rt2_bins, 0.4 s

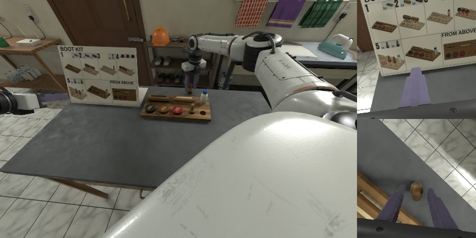R 573 -522 842, 7 -1 -100, -19 -98 0, 49. L 769 65 954, 59 -60 -54, -71 -70 0, 0. Base. Head -40 49. Camera 130 -50 1277, 51 -42 -75, -64 -77 0

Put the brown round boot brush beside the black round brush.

0 129 127 120 128 128 128 157 128 128 128 128 128 128 255 128 128 128 128 128
